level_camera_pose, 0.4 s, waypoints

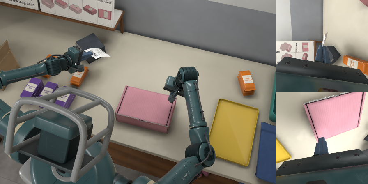R 115 1153 754, -22 96 17, -92 -26 28, 0. L -255 1089 947, 58 44 68, -32 89 -31, 0. Base. Camera 1305, -2 83 56, 100 3 0
R529788438478596517408474528000 L436772487558544568468589469000 B500500500

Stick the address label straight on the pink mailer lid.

R529789439 L466775459546530583482595476000
